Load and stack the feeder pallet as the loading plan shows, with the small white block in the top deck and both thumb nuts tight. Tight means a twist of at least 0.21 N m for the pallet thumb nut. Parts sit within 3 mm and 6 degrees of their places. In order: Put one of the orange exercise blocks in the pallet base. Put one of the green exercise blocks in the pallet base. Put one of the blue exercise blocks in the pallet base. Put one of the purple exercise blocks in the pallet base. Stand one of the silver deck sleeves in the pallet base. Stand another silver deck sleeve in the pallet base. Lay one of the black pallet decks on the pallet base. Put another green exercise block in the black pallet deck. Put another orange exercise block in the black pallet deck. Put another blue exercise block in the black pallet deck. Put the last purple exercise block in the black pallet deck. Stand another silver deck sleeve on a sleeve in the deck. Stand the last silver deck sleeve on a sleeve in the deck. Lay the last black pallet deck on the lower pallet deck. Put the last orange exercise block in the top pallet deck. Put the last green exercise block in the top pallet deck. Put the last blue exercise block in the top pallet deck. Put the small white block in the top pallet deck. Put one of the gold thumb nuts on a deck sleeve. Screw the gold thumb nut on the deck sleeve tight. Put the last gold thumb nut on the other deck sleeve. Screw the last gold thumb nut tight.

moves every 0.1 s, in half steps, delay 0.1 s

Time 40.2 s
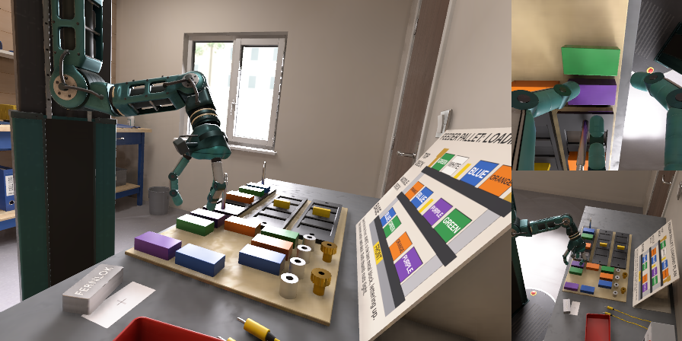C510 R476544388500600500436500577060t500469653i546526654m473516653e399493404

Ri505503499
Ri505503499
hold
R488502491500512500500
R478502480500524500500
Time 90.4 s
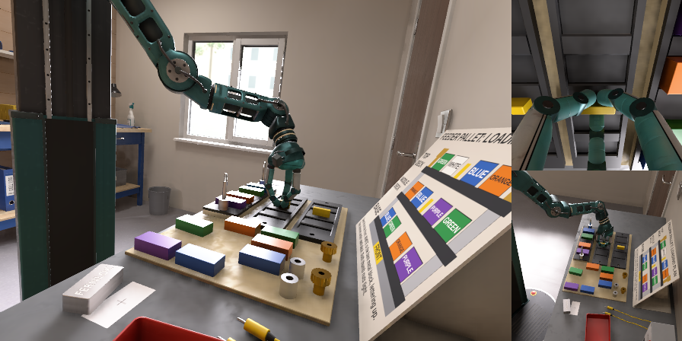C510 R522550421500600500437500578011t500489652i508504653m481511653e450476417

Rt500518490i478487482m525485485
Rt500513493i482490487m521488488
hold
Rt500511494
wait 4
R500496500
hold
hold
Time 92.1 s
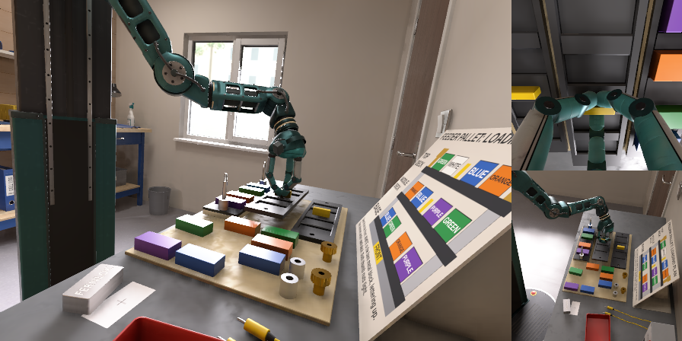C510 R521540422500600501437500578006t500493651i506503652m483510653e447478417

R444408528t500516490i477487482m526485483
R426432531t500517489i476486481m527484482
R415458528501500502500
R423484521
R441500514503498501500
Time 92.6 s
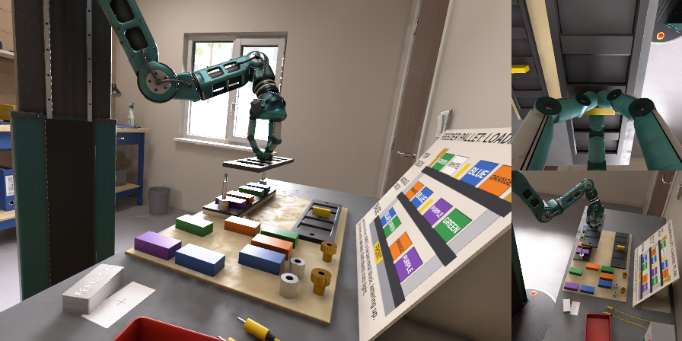C510 R505520429501600502438500578005t500493651i506503652m483510652e436484418

R469504507
R492502501
hold
hold
hold
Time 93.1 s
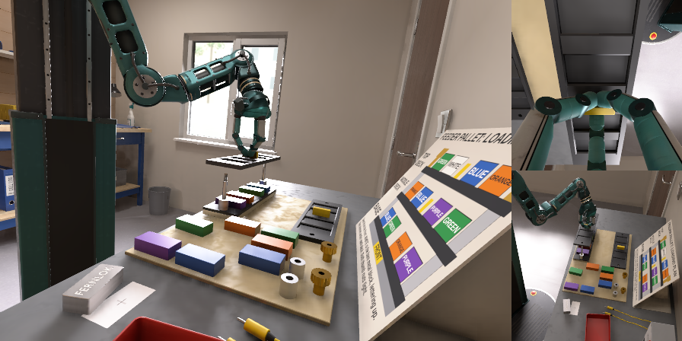C510 R497520430501600503437498578005t500493651i506503651m483510652e430487417

hold
R497498499
R498500501
R498500501
hold
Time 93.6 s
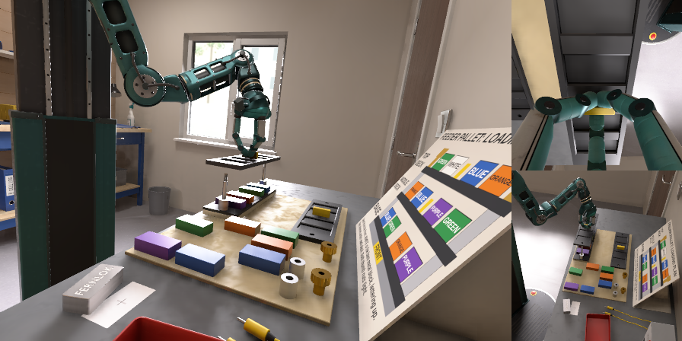C510 R497520430501600503437498578005t500493651i506503651m483510652e430487417

hold
hold
R500502500
R499506498502500499500
R499508498
R500508500
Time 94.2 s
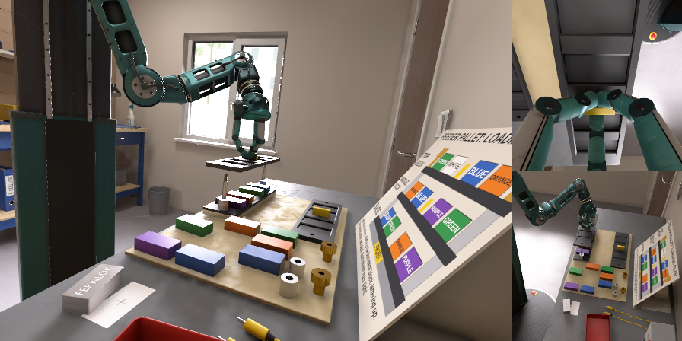C510 R497522430501600503437498578005t500493651i506503651m483510652e429487417

R500508500
R500508500
R500508500
R498508501
R498508501
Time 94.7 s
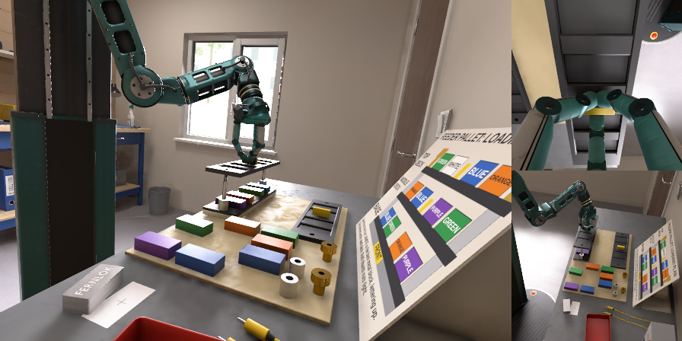C510 R497525430501600503437498578005t500493651i506503651m483510652e429487416

R500506500
R499502498
R499500498
hold
hold
R498508501
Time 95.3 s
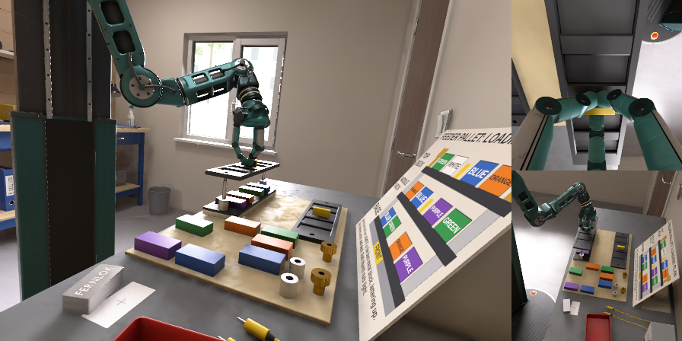C510 R497526430501600503437498578005t500493651i506503651m483510652e428487416

R498522501502500499500
R498532501
R500534500
R500534500
R500534500
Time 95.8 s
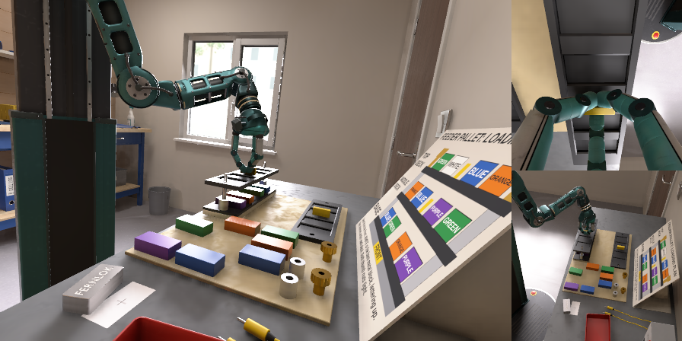C510 R497533431501600504437497578005t500493651i506503651m483510652e426488415

R499528498
R499518498
R500508500
hold
hold
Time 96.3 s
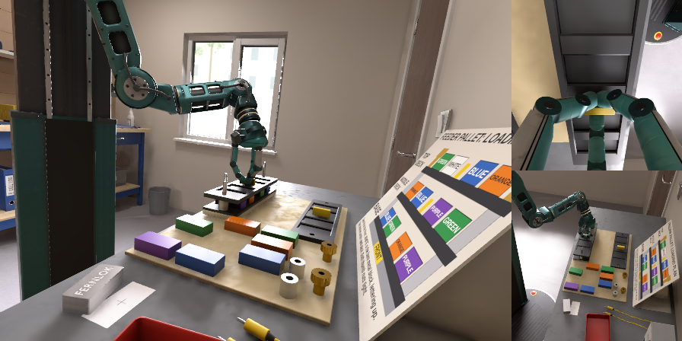C510 R497540430501600504437497578005t500493651i506503651m483510652e426488415

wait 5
Rt500513491i480489484m524486485
R500496500t500497498i497499494m509495493
Rt500482501i518510500m492504499
Rt500476502i523513501m486508500
Rt500476503i527516503m485509501
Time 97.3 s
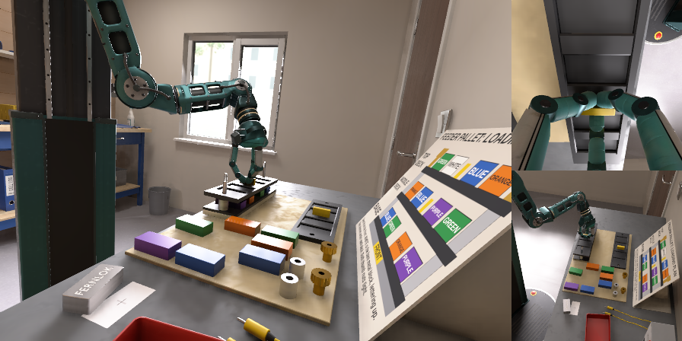C510 R497539431501600504437497578011t500489649i508505649m482510651e426488415

Rt500484501i516509501m490506501
Rt500493501i506504501
Rt500498500m499500500
hold
R499502498m501500500
hold
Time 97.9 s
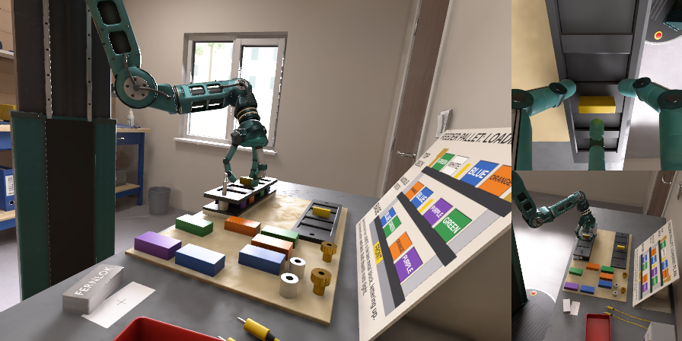C510 R497539431501600504437497578056t500464652i532518653m468518652e426488415

hold
hold
R497482499
R495466493498500501500
R482460473
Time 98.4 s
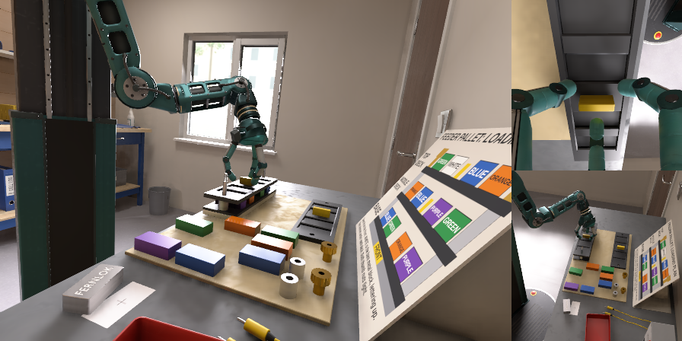C510 R497537430501600504437498578055t500465652i531518653m469518652e425488415

R467458450
R457460433498500501500
R451466422
R449474416
R450482412498500501500
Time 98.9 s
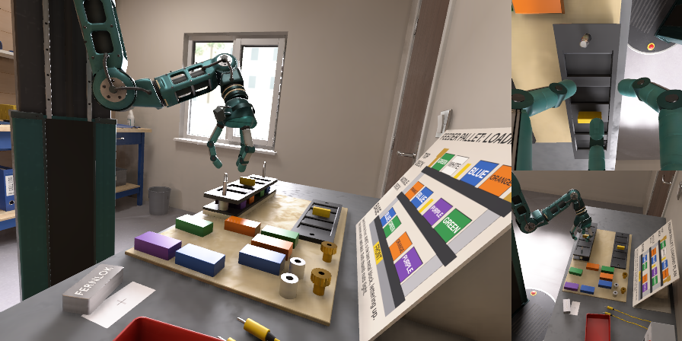C510 R487527414501600503437498578055t500465652i531518653m469518652e417491409

R453498410
R458516413498502501500
R465534415
R476550420496502501500
R483560428
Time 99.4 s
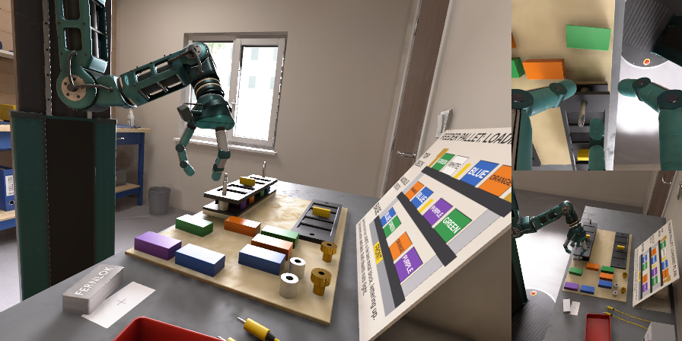C510 R476530390500600502438499578055t500465652i531518653m469518652e403493404

R488562436
R495554449497502499500
R498542465
R498522482
R498506494498500501500
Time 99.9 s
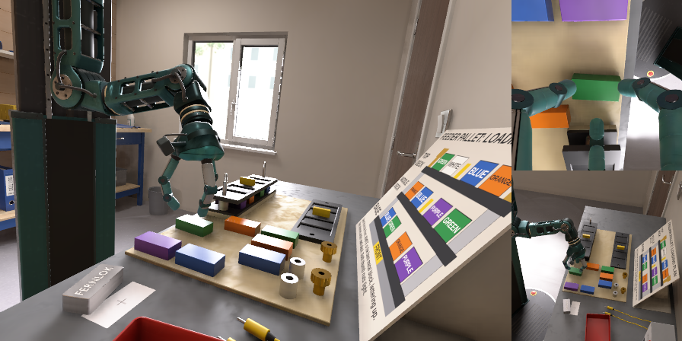C510 R474544376500600501439499579055t500465652i531518653m469518652e399493404

R500500500
hold
hold
hold
R502500499
R503500501
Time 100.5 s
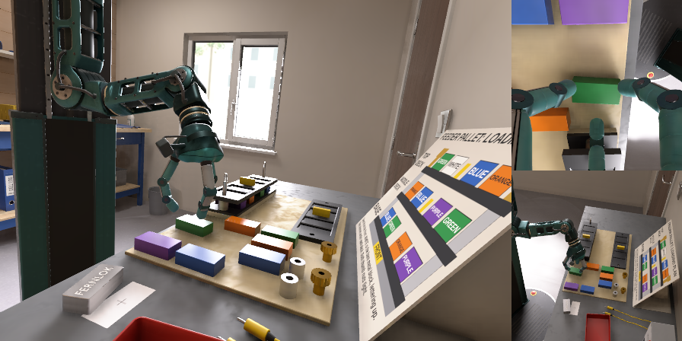C510 R473544375500600500439500579055t500465652i531518653m469518652e399493404

hold
hold
hold
R499512496500508500500
R495524493500514500500
R496528495
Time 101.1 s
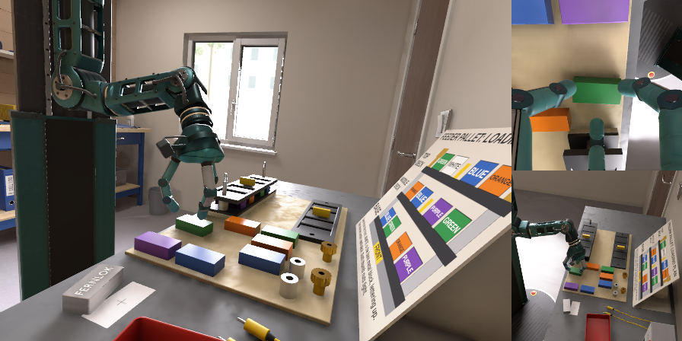C510 R474545375500600500441500580055t500465652i531518653m469518652e399493404

R497526499
R500520500
R500512500
hold
R500502500
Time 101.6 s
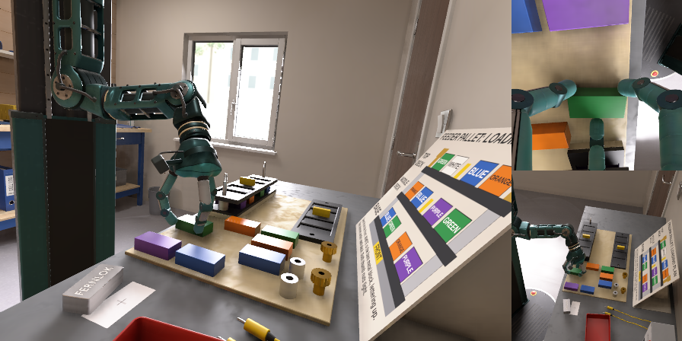C510 R473551375500600500444500583055t500465652i531518653m469518652e399493404

hold
hold
R500502500t500502500i497498500m502499500
R500504500t500508500i492495500m507496500
Rt500512500i489494500m510494500
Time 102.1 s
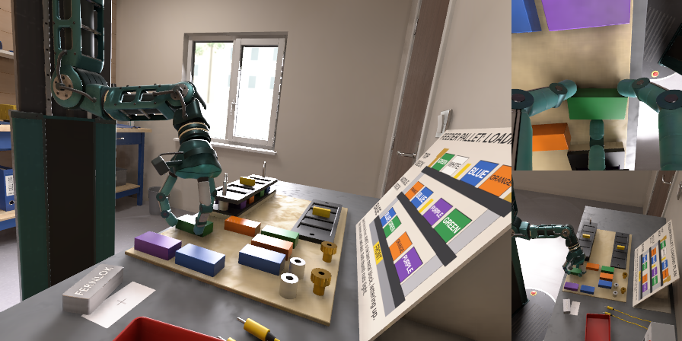C510 R473552375500600500444500583053t500466652i530517653m470517652e399493404

Rt500512500i489494499m507496500
Rt500512500i500500499m499501500
Rt500503498i495497497m507496497
Rt500504497i490494495m515491494
R500496500t500505495i485492494m522488491
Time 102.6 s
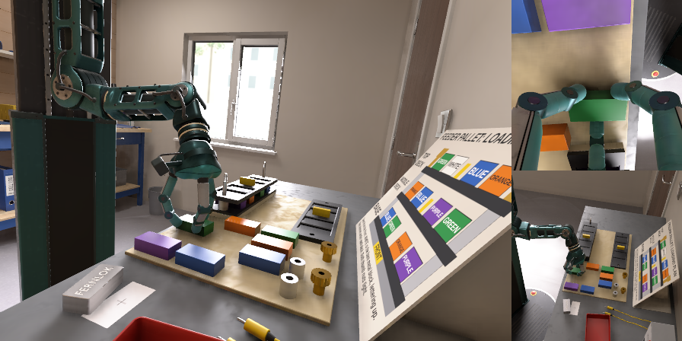C510 R473552375500600500444500583040t500476653i523513652m470517653e399493404

R500476500t500507496i487494495m520489492
R501452504t500506497i489495495m518490493
R510428522t500506498i491495496
R517412543500498500500
R525410557500496500500
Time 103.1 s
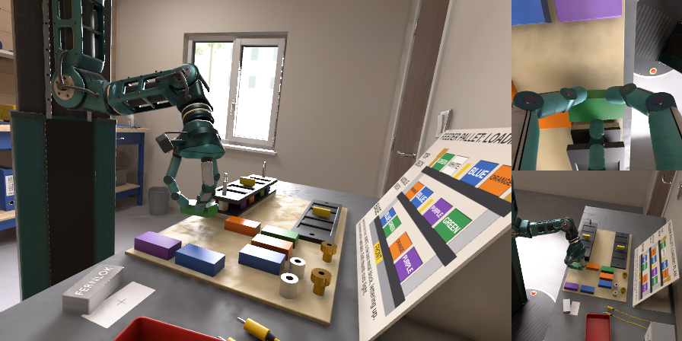C510 R474540378500600500444500583035t500478650i517510650m470517653e400493404

R530416568500496500500
R534428577500496500500
R536446583503494501500
R538478582503494501500
R536510576501494502500
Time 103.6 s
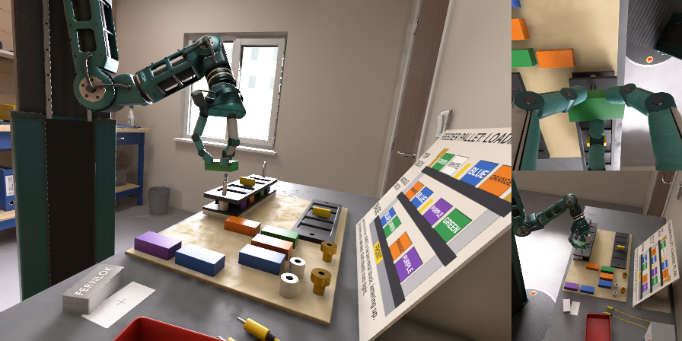C510 R483522398500600500440500580034t500478651i517510650m470517653e411492404

R530538560
R523554536502496499500
R514556510
R504548492502496499500
R499528490
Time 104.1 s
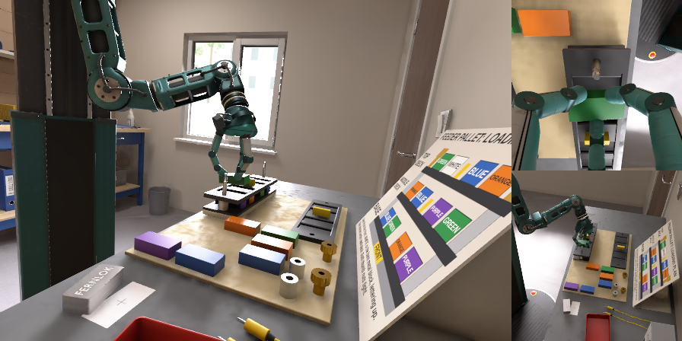C510 R489533408499600500437500578034t500478651i517510650m470517653e416491407

hold
hold
hold
R498504501499512498500
R494510502499522498500
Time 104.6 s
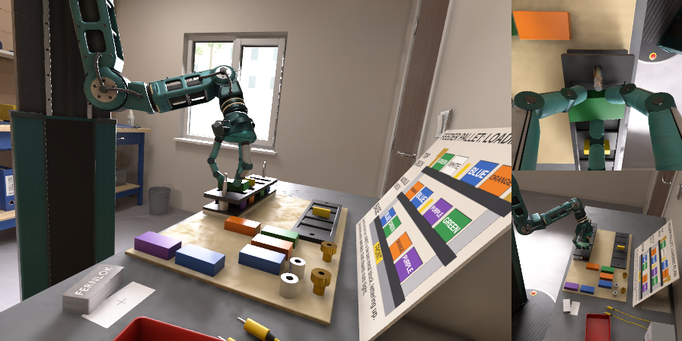C510 R489536407500600500437500578034t500478651i517510650m470517653e414492407

R496512501500516500500
R498512501
R498516501m517490494
R498518501
R498518501
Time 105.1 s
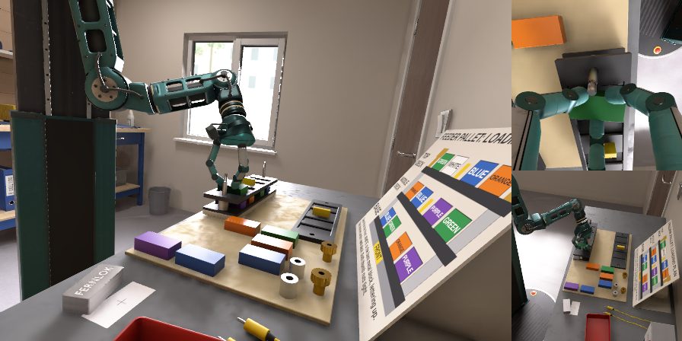C510 R488538407501600500444501583032t500480650i517510649m471517653e415491407

hold
hold
R498510501
R498502501
R498494501
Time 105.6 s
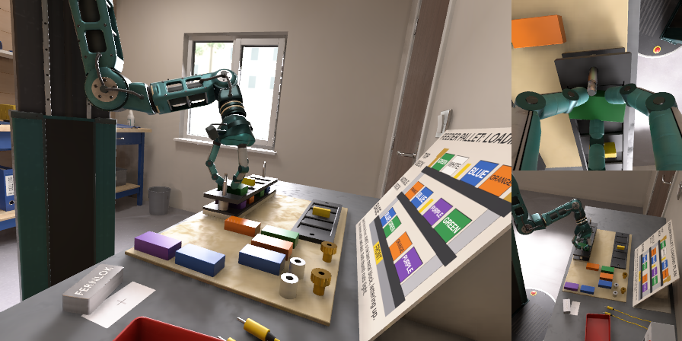C510 R488537408501600500445500583032t500480650i517510649m471517653e415491407

R498488501
hold
R500494500
hold
hold
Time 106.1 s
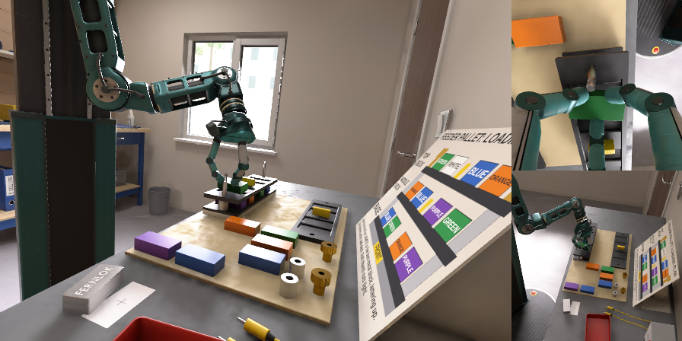C510 R488536408500600500445500583032t500480650i517510650m471517653e415491407

R502504499500488500500
R503510501500478500500
R501514502500484500500
R500514500
R498514501
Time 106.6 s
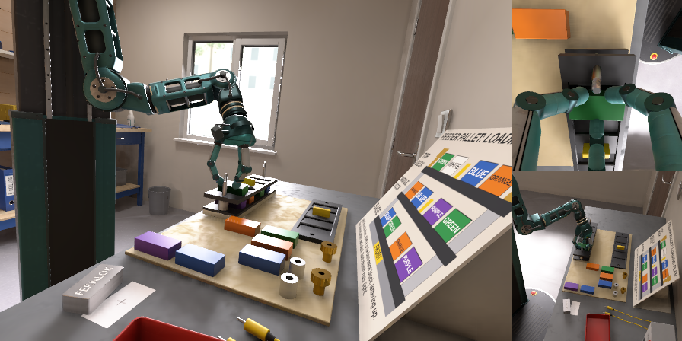C510 R488538408500600500436500577032t500480650i517510650m471517652e414492407

R498514501
hold
R500514500
hold
hold
R500506500
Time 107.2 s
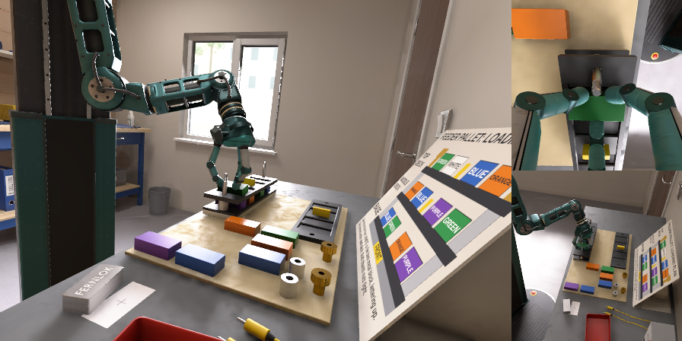C510 R488538408501600500436500577032t500480650i517510650m471517652e414492407

R500498500
R500492500
R500486500
R498486501
hold
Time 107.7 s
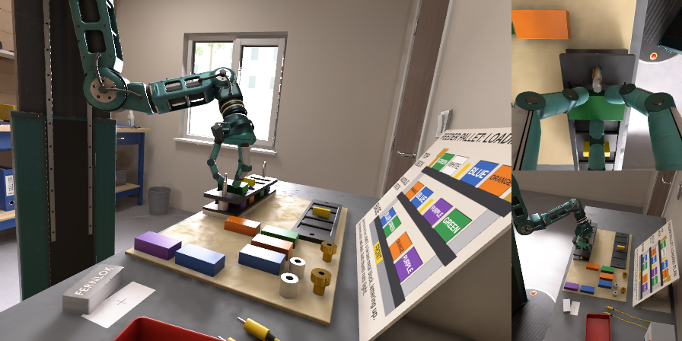C510 R488536408500600500436500577032t500480650i517510650m471517653e414492407

hold
hold
R502506499
R500510500
R500512500
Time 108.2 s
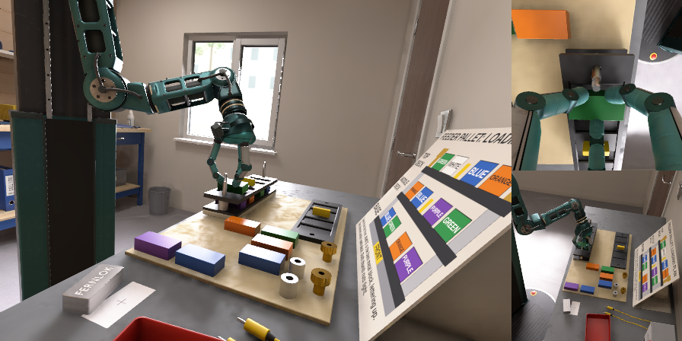C510 R488537408500600500436500577032t500480650i517510650m471517653e414492407

R498512501
R498512501
R498514501
R500514500
R500514500
